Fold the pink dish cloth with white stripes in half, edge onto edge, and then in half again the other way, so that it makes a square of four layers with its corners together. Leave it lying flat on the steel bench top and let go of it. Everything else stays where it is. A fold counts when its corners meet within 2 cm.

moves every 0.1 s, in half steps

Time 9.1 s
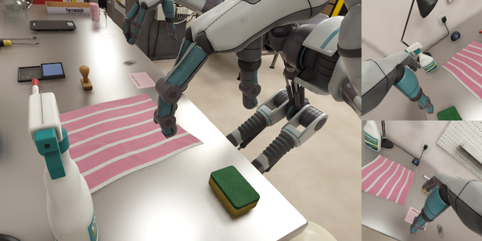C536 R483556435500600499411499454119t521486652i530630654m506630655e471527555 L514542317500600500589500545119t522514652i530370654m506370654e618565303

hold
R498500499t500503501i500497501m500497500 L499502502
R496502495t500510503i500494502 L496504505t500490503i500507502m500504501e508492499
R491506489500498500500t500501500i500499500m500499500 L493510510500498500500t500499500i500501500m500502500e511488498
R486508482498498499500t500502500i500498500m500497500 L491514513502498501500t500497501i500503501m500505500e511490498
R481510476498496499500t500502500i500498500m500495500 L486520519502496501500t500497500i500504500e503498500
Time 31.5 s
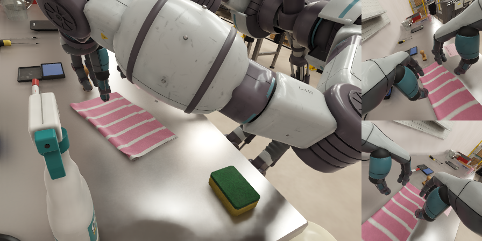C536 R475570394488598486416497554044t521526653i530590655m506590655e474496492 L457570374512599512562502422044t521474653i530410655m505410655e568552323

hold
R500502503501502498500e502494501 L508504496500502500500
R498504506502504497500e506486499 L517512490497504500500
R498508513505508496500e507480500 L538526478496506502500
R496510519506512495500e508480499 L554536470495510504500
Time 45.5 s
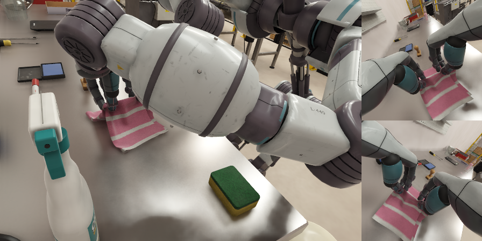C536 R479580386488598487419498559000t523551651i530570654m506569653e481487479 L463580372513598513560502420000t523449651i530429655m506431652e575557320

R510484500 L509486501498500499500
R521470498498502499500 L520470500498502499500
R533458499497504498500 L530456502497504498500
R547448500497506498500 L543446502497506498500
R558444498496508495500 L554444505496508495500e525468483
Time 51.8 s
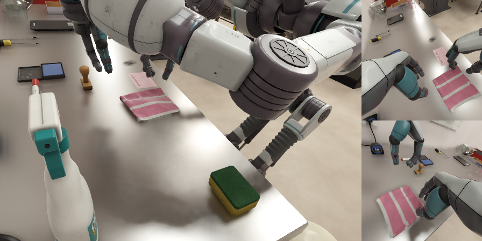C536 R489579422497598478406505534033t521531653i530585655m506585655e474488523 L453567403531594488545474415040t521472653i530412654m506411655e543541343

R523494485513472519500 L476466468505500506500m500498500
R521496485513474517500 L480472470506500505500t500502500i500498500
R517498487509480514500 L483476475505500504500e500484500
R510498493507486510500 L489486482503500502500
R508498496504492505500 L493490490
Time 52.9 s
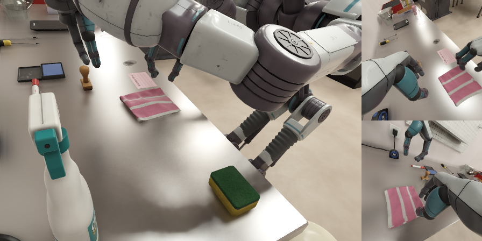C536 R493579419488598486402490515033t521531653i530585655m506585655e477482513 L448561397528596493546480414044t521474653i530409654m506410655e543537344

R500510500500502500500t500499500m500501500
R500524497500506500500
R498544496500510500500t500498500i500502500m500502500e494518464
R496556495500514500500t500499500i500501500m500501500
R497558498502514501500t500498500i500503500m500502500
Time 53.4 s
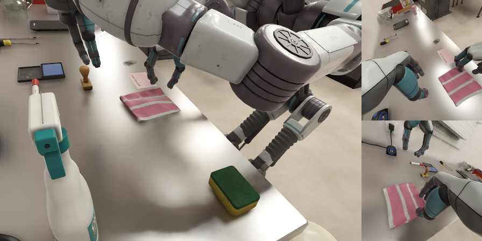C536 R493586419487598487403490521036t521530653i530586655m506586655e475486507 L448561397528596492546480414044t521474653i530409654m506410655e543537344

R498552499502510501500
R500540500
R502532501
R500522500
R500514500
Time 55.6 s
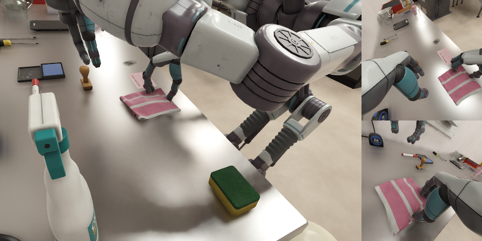C536 R492596420487598488408493538055t522520653i530595655m506594655e472494502 L448561397528596492546480414044t521474653i530409654m506410655e543537344

R500504500
R500496500
R500480500t499496500e510480497
R499460502t499499500i500497500m500499500 L500500500
R497438508t500510499i500494499m500497499
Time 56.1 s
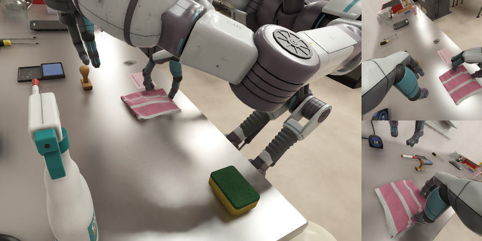C536 R491592420487598488408492538061t522514654i530595655m506595655e474490503 L448561397528596493546480414044t521474653i530409654m506410655e543537344

R497426515t501518498i500490498m500495499
R493414520t500501500i500503500m500501500
R492408521t499498500e523448557
R492408521t499497501i500506501m500502501e526450556
R493414520t499500500i500502500m500502500e524458552
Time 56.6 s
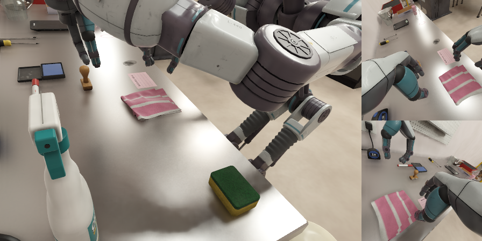C536 R490571425486598488408492538053t521521653i530594655m506594654e478479516 L448561397528596493546480414044t521474653i530409654m506410655e543537344

R494436515t500501500e517474537
R495456511t500499500e514480525
R496480505e509490509
Re504496501
hold
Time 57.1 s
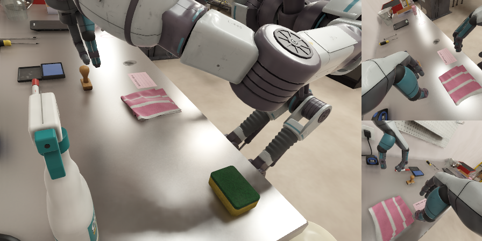C536 R489561428486598488408492538054t521521654i530595655m506595654e481474523 L448561397528596492546480414044t521474653i530409654m506410655e543537344

hold
hold
hold
hold
hold
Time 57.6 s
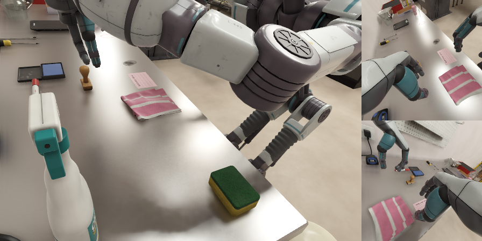C536 R489561428486598489408492538054t521521654i530595655m506595654e481474523 L448561397528596492546480414044t521474653i530409654m506410655e543537344

hold
hold
hold
hold
hold
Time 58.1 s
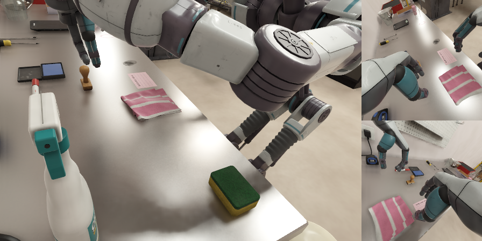C536 R489561428486598489408492538054t521521654i530595655m506595654e481475523 L448561397528596492546480414044t521474653i530409654m506410655e543537344

done
